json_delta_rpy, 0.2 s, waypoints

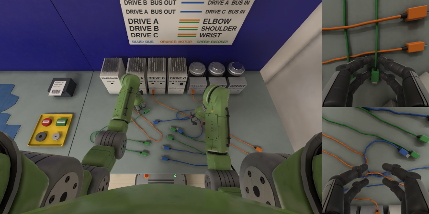R 392 -210 945, 2 0 -100, 0 100 0, 28, tips 18 -22 146, 18 22 146, -18 23 147, -18 -23 147. L 525 144 857, 1 -2 -100, 81 59 0, 10, tips 19 13 147, 18 -13 147, -18 -15 147, -18 15 147. Base. Head 0 62. Camera 97 0 1650, 47 0 -88, 0 -100 0

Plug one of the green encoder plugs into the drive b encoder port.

{"right": {"position": {"x": 0.1, "y": 0.0, "z": 0.0}, "grip": 0.23, "index": {"index_x": 0.0, "index_y": 0.2, "index_z": -0.1}, "middle": {"middle_x": 0.0, "middle_y": 0.3, "middle_z": 0.5}, "ring": {"ring_x": 0.0, "ring_y": 0.0, "ring_z": 0.2}}, "left": {"position": {"x": 0.1, "y": 0.1, "z": -0.3}, "grip": 0.01, "thumb": {"thumb_x": 0.0, "thumb_y": -5.0, "thumb_z": 0.0}, "index": {"index_x": 0.0, "index_y": 5.0, "index_z": 0.0}, "middle": {"middle_x": 0.0, "middle_y": 0.0, "middle_z": -1.0}, "ring": {"ring_x": 0.0, "ring_y": 0.0, "ring_z": -1.0}}}
